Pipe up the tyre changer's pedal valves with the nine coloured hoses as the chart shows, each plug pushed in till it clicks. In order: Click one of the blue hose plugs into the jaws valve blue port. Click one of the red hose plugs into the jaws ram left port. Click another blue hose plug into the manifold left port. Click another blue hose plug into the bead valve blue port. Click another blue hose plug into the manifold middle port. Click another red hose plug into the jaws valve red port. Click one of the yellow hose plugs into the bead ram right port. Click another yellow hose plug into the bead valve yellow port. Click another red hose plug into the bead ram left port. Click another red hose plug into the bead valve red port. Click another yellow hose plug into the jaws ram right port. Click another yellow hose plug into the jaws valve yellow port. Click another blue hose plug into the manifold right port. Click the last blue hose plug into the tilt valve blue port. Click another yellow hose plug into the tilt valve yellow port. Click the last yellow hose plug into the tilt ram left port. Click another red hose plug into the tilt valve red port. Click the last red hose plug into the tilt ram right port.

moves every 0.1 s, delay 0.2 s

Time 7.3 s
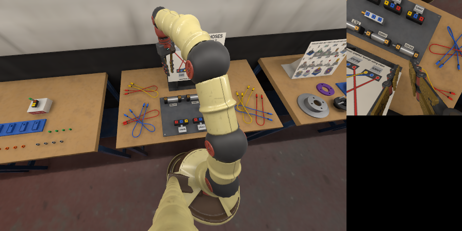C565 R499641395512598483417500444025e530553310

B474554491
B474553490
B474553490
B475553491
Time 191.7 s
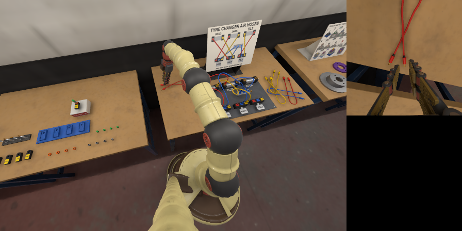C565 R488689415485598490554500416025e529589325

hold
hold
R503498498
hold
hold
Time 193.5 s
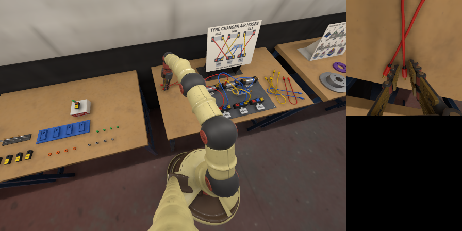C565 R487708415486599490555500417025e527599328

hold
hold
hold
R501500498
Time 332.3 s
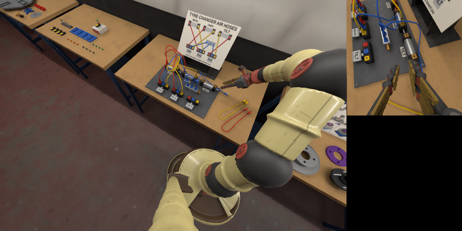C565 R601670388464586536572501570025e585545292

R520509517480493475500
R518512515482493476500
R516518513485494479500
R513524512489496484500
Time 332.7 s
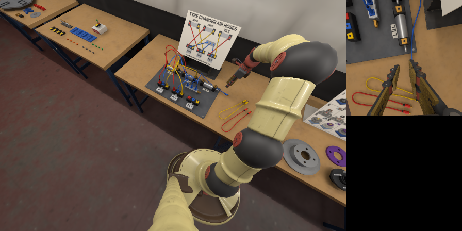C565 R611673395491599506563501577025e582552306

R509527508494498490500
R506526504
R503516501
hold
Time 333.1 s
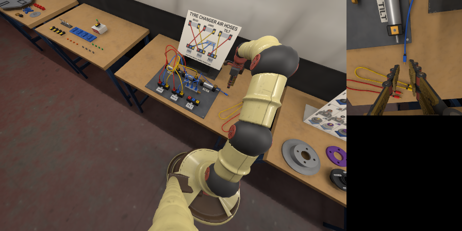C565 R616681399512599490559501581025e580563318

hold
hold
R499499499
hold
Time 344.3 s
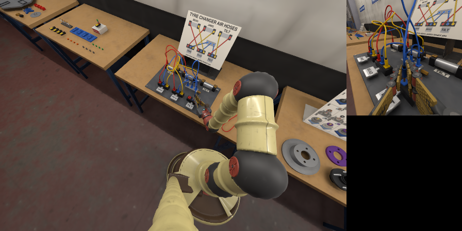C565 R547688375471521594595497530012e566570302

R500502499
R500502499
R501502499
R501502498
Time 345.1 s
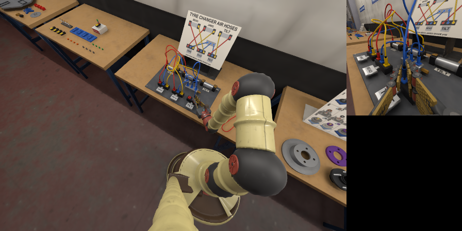C565 R547691375471520594595497530012e567572303

R500503498
R500507498
R500511498
R500511498
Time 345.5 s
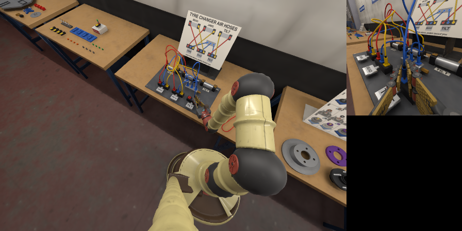C565 R547691375471520594595497530012e566573304

R500510498
hold
hold
hold
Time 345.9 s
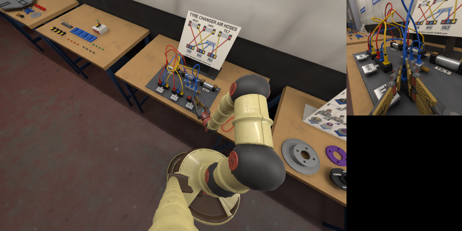C565 R547693375471518594595497530012e567577306

R500503498
R500500498
R500498498
hold
R500497498
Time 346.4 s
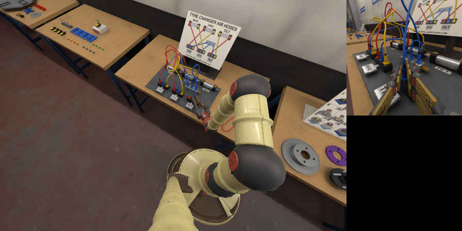C565 R547693375471519594595497530012e567576306

hold
hold
hold
hold
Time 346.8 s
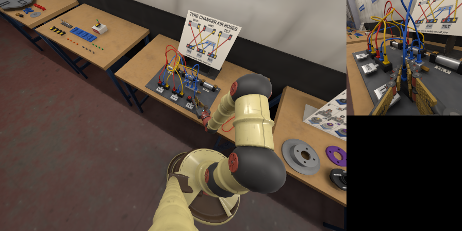C565 R547693374471520594595497530012e567575304

hold
hold
hold
hold
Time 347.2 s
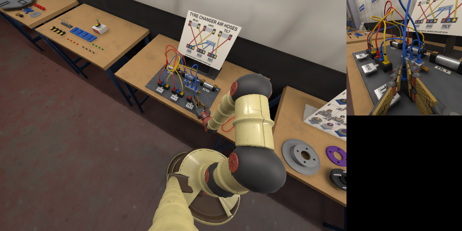C565 R547693374471520594595497530012e567575304

R500498498
R500499498500500500514
R500499498500500500509
hold
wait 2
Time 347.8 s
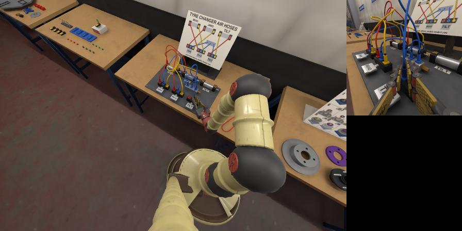C565 R547693375472520594595497530012e566575305

R501498500
R502498499
R503497493
R505494485
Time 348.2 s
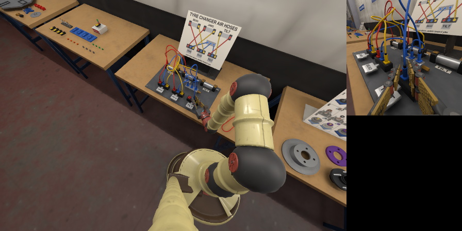C565 R547693374471521594595497530021e567575305

R509488474499501501500
R515480466497501502504
R523468461497497504500
R531459463497492504500
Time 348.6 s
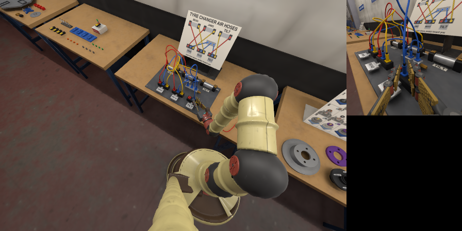C565 R549691367472522594596498529021e568572302

R541461475498487500500
R549467490499483495500
R557475503499480488500
R564480510498477480500
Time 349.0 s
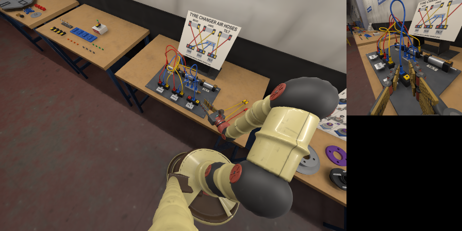C565 R560678356463524590593502537024e581557285

R565484513497475474500
R563486513496474470500
R558489512494475468500
R554489511493477467500
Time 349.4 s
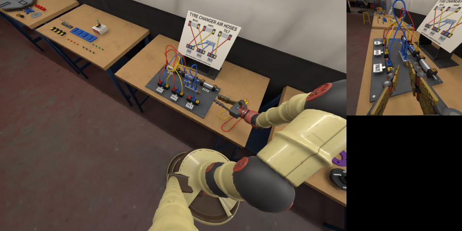C565 R586670359444540572572480567025e590549276

R551490512493479466500
R551492513492480466500
R552496514491481466500
R552501516490481466500
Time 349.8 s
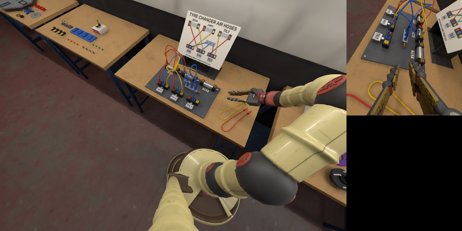C565 R607666364449570549534464587025e591544276

R551506518490482466500
R551509519490482466500
R550512519490482466500
R550514520490481467500
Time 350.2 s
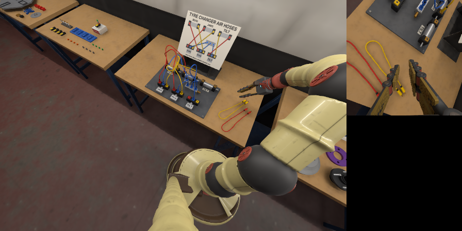C565 R628668370476593528494470595025e590543282

R543521518491483472500
R535528515492487479500
R523532509494492487500
R513530506496496494500
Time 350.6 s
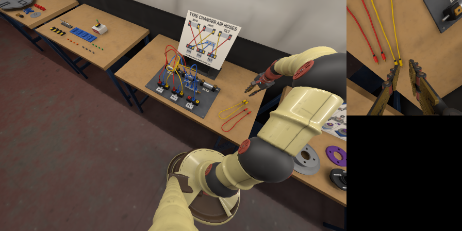C565 R647676376509599513463491592025e591549293

R505520502498498497500
R501509500
R499500500500500499500
R498498499
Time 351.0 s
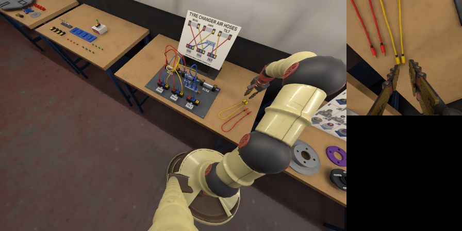C565 R652687378516598508457500590025e594557300

hold
hold
hold
R498498500
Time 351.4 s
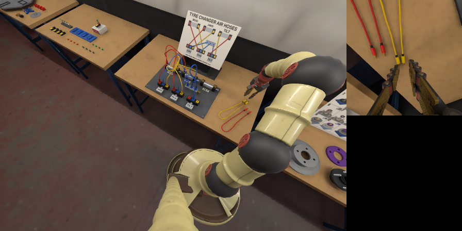C565 R652687379516598508457500590025e594557301

hold
hold
hold
R492511498498499504515
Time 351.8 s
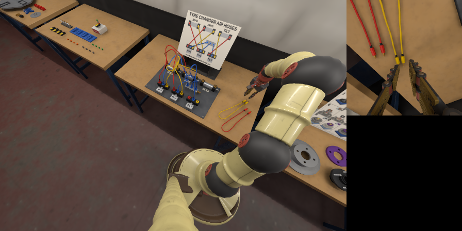C565 R652687379516598508457500590025e594557301

R486523497496497507500
R482532496495497509500
R484529497496497509500
R489525497498498506500
R495520497
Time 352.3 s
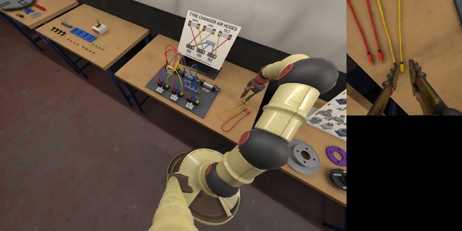C565 R647695378508600503455501589026e597562305

R498514498
R499509499
R499505499
R499502499
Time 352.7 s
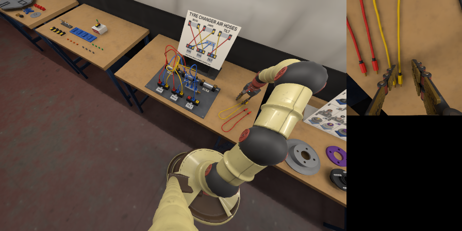C565 R645705377503600501453500588040e599567308

R502500496
R505499493
R509498490
R510496491
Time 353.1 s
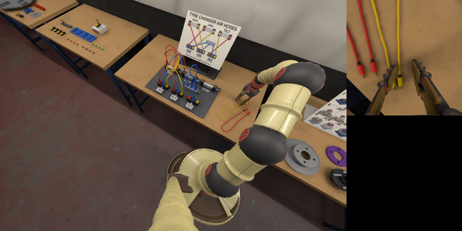C565 R645706377503600502453500588040e600568308

R507489494
R502481497500500499485
R499475501502500496500
R498475503504500493500
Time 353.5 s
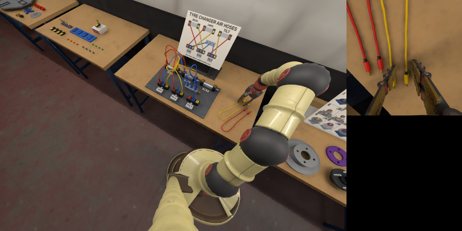C565 R649706374503600502453500588040e601568307

R501475505504500491500
R504477506504500491500
R504484506
R501493502501500498500
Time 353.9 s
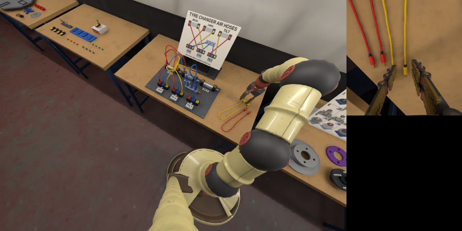C565 R649696375511599506453500588037e597561303

hold
hold
hold
hold
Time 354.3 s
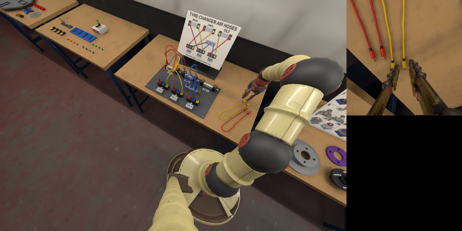C565 R651693377516598508453500588025e595559302

hold
hold
R501513499
R502527500
R501532499500500501500
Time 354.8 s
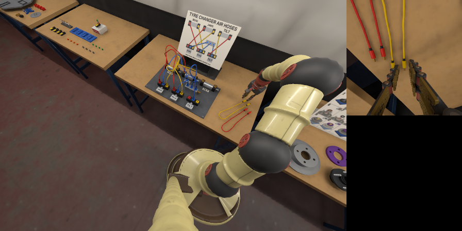C565 R651693377516598508453500588025e595559302

R501522501
R500513499
R498509498
R498504499
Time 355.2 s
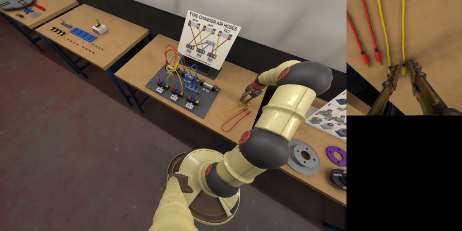C565 R651704377515599508453500588025e598565305

R499501500
hold
hold
R499500499
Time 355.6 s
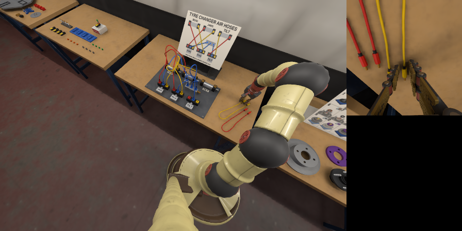C565 R651706377515599508453500588025e599567306

R499501499
hold
hold
R500501499
R501500500500500499475
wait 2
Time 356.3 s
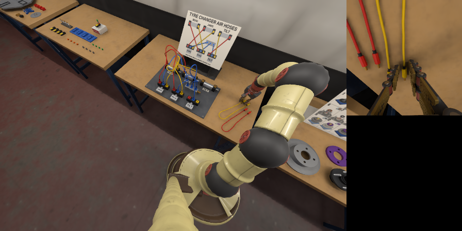C565 R652707377515599509453499588025e599567307

hold
hold
hold
hold
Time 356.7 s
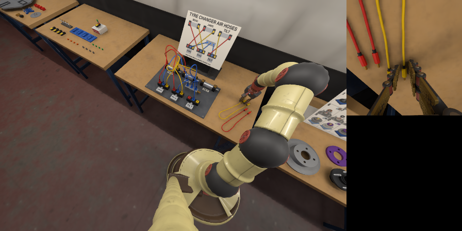C565 R652706378515598509453499588022e599567307

hold
hold
hold
hold
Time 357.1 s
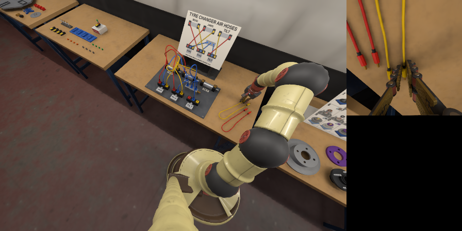C565 R652707378515598509453499588012e599567306

R499496498
R499491498
R499483499
R498476499
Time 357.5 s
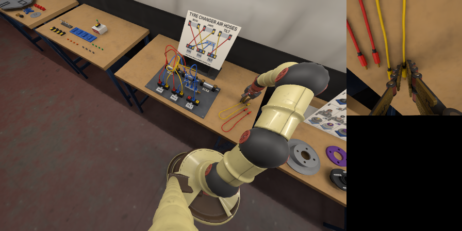C565 R652706377515598509453500588012e599567306

R497470499
R497466498
R496464498
R495468497
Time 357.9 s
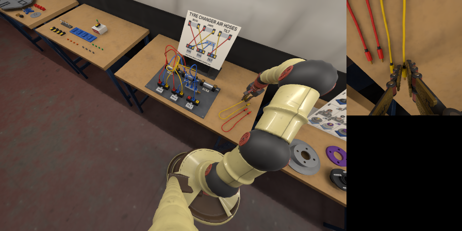C565 R651697377516598509453499588012e597562303

R496480498
hold
hold
hold
